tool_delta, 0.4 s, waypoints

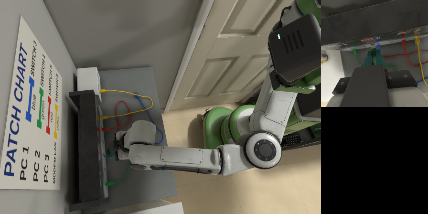R -100 758 136, -51 86 -9, -18 0 98, 13. Base. Camera 919, 11 91 41, 99 -12 0

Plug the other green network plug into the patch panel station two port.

R507500505500497500487 B500500500
